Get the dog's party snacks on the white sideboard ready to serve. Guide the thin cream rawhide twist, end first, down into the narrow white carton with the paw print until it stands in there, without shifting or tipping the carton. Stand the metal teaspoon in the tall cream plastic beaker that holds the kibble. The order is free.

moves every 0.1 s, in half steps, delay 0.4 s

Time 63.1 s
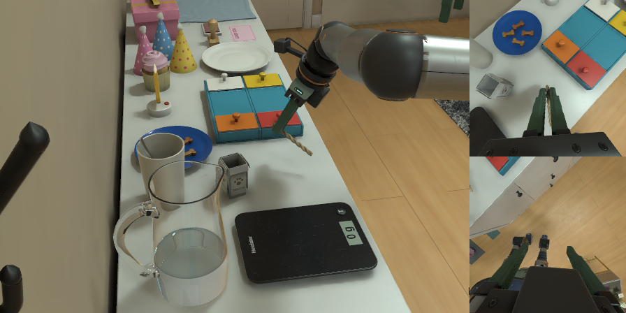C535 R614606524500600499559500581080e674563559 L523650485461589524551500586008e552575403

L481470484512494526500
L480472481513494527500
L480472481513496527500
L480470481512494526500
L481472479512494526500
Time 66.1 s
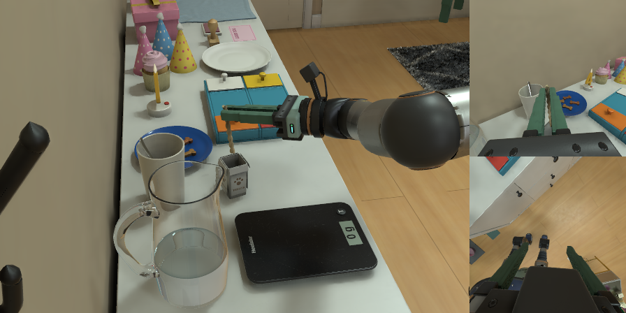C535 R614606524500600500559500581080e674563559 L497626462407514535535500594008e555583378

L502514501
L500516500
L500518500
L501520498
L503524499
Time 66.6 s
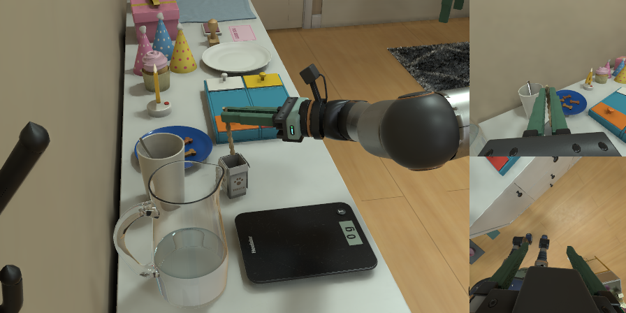C535 R614606524500600500559500581080e674563559 L497627462407514535535500594008e554583379

L502526501
L501528503e498508513
L499526502e498506513
L500526500
L502528501
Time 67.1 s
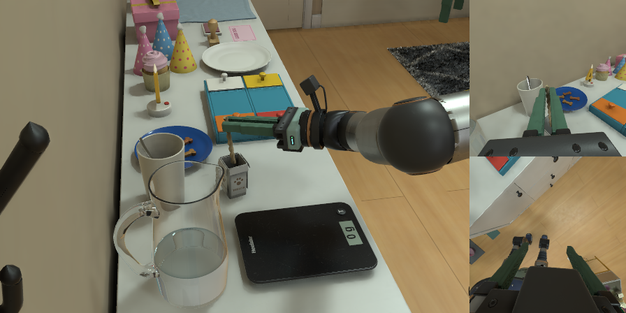C535 R614606524500600500559500581080e674563559 L497632462407514535535500594008e554586380

L502526501
L502522501
L501520503
L499516502
L500514500
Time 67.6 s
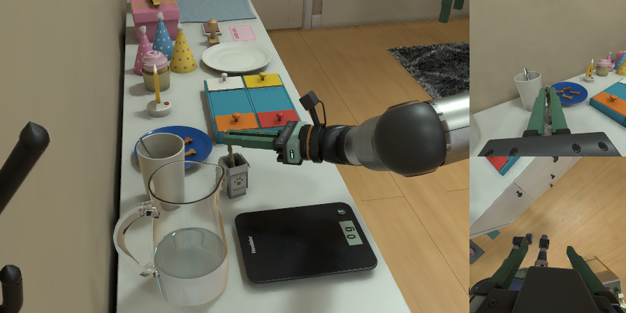C535 R614606524500600500559500581080e674563559 L497640462407514535535500594008e554589384

L498510499
hold
L499502502
hold
L500500500
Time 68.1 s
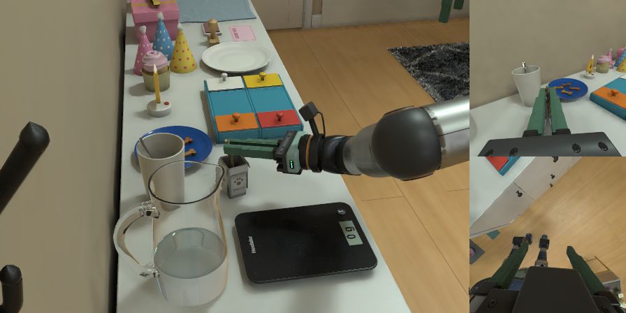C535 R614606524500600500559500581080e674563559 L497645462407514535535500594008e554592386

hold
hold
L500500500
hold
hold
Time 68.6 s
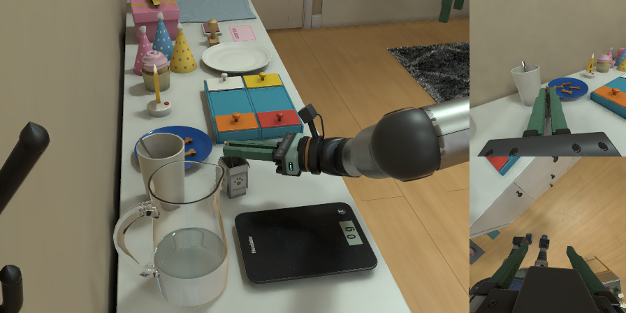C535 R614606524500600500559500581080e674563559 L497646463407514535535500594008e554593386

hold
hold
hold
L500502500
L501504498
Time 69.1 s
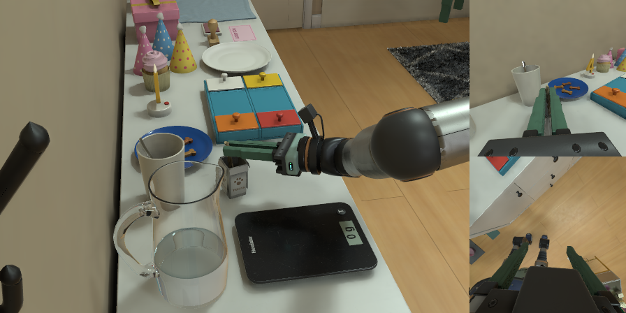C535 R614606524500600500559500581080e674563559 L497646462407514535535500594008e554593386

L501504498
L501504498
L501506498
hold
L498504499
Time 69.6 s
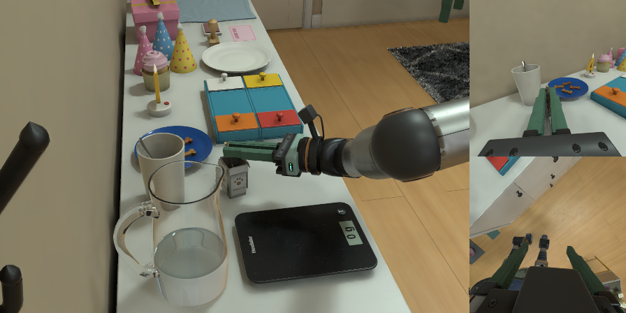C535 R614606524500600500559500581080e674563559 L497646462407514535535500594008e554593386

hold
L500502500
L500502500
L500502500
L499502502
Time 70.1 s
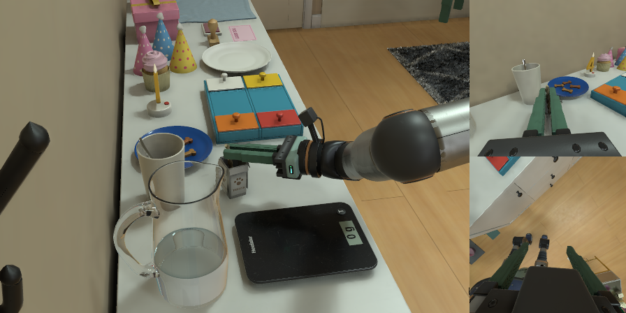C535 R614606524500600500559500581080e674563559 L497647462407514535535500594008e555593386

L500502500
hold
L500500500
hold
hold
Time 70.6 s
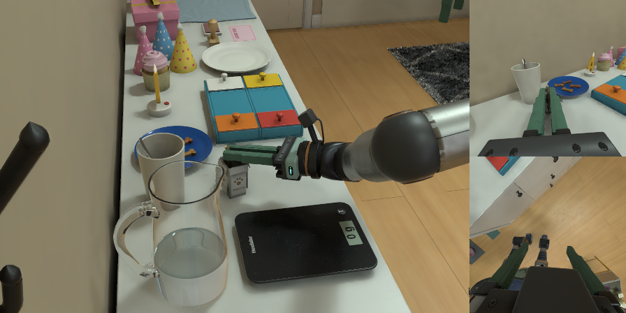C535 R614606524500600500559500581080e674563559 L497648462407514535535500594008e555594386

hold
hold
hold
hold
L500500500500500500505
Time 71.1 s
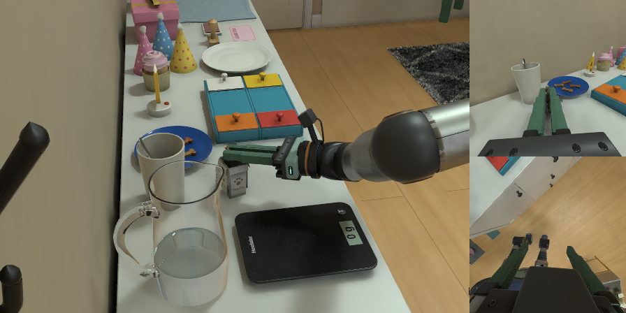C535 R614606524500600500559500581080e674563559 L497648462407514535535500594008e555594386

hold
L501500498
hold
L498500499500500500509
hold
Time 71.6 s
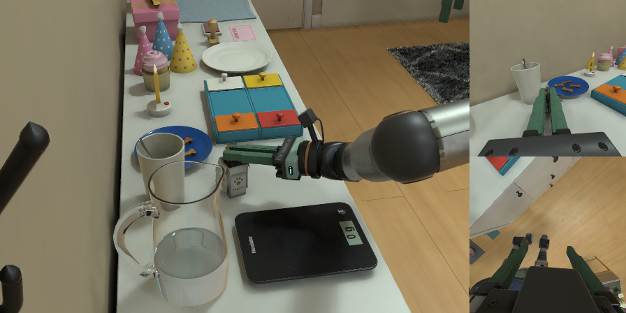C535 R614606524500600500559500581080e674563559 L497648462407514535535500594013e555594386

L500500500500500500506
L503498499
L505496498500500500508
L510492498
L514490498500500500508
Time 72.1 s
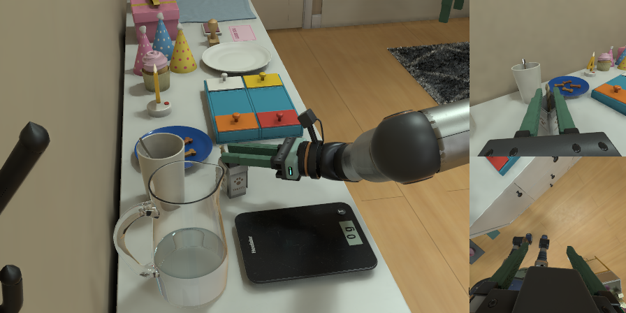C535 R614606524500600500559500581080e674563559 L497648462407514535535500594022e555594386

L515484496
L519480494500500500509
L522476491
L528472489500500500508
L526468488
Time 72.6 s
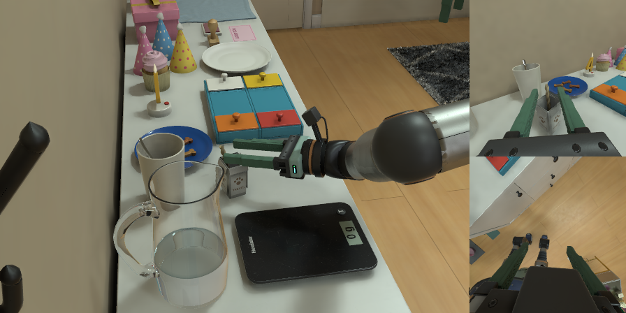C535 R614606524500600500559500581080e674563559 L499646462407514535535500594044e555593385

L524466492500500500508
L524464492
L524462492500500500508
L525460490
L527458491499500502504
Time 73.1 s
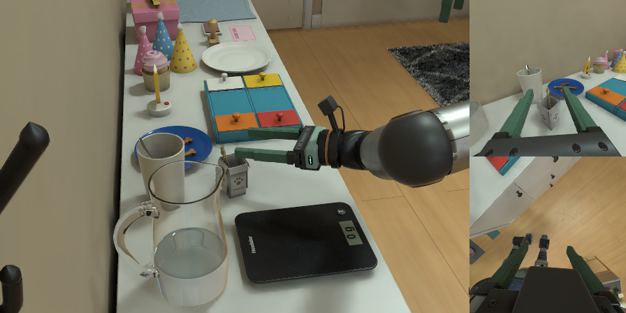C535 R614606524500600499559500581080e674563559 L505639459407514535535500594060e555590380

L525460490e503480486
L521464490
L517468493
L513472496
L508478497
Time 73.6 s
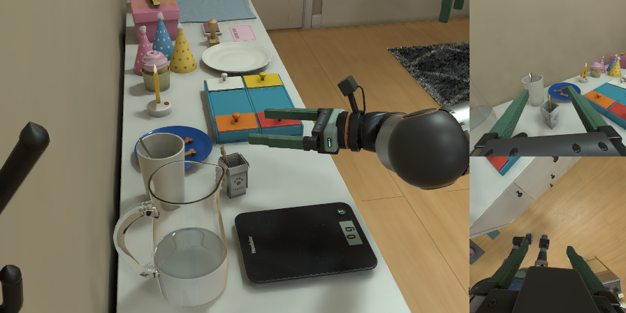C535 R614606524500600499559500581080e674563559 L513629457407514535535500594080e556586374

L505482498
L503490499
hold
hold
hold
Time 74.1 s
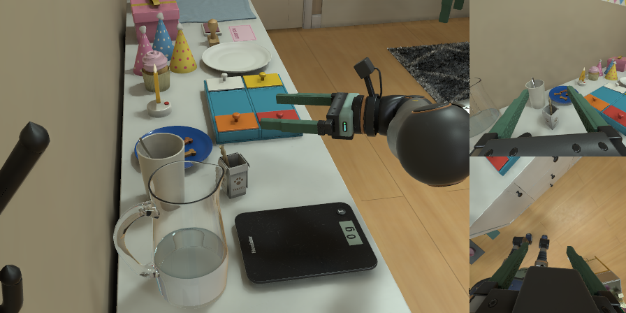C535 R614606524500600499559500581080e674563559 L517620455407514535535500594080e557582371

L500500500
hold
hold
hold
hold
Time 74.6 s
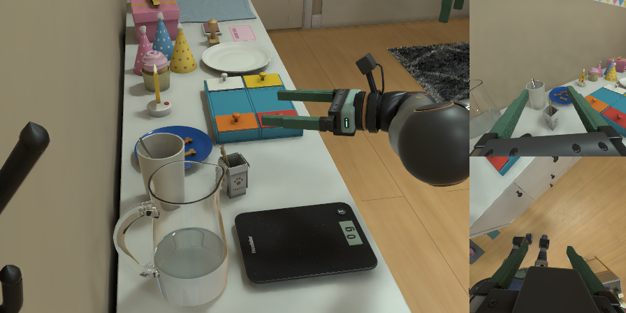C535 R614606524500600499559500581080e674563559 L517619455407514535535500594080e557582370

hold
hold
hold
hold
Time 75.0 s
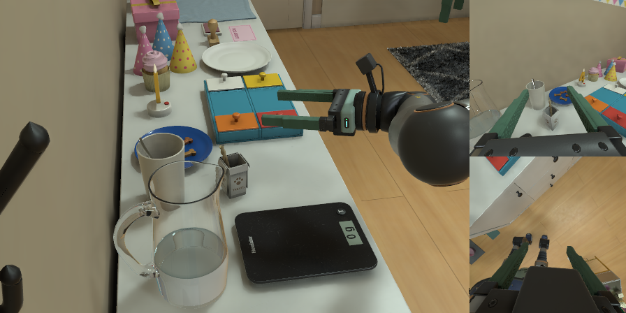C535 R614606524500600500559500581080e674563559 L517619455407514535535500594080e557582370

hold
hold
hold
hold
hold
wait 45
done
